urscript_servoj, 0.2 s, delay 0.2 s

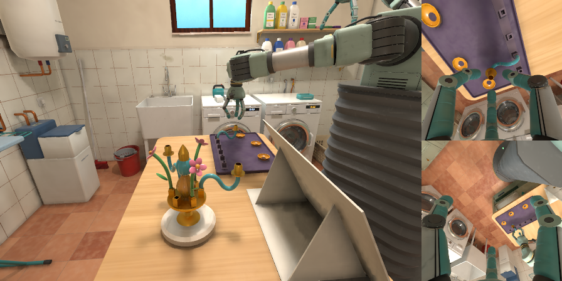R joints 130 30 -81 100 -104 141 115, 363 -126 570, 0 0 -100, 0 100 0, 142, tips 0 -82 147, 71 41 147, -71 41 147. L joints 77 39 -80 76 -137 109 73, 583 287 166, 0 3 -100, 32 95 3, 46, tips 0 30 147, 27 -15 147, -27 -16 147. Torso joints 505. Base. Camera -266 885 452, 82 -44 -38, -48 -88 -2
servoj([2.2695, 0.5262, -1.4121, 1.7458, -1.8075, 2.4672, 2.0145]) # right
rq_move(0) # right
set_thumb([0.000, -0.082, 0.147]) # right
set_index([0.071, 0.041, 0.147]) # right
set_middle([-0.071, 0.041, 0.147]) # right
servoj([1.3399, 0.6773, -1.3974, 1.3320, -2.3917, 1.9037, 1.2718]) # left
rq_move(173) # left
set_thumb([0.000, 0.030, 0.147]) # left
set_index([0.027, -0.015, 0.147]) # left
set_middle([-0.027, -0.016, 0.147]) # left
set_torso([0.505])
set_base([0.000, 0.000, 0.0000])

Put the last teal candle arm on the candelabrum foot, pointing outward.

servoj([2.2694, 0.5268, -1.4109, 1.7466, -1.8067, 2.4672, 2.0155]) # right
servoj([1.3269, 0.6040, -1.4121, 1.2558, -2.3892, 1.8525, 1.1927]) # left
set_index([0.027, -0.016, 0.147]) # left
set_base([0.000, 0.000, -0.0003])
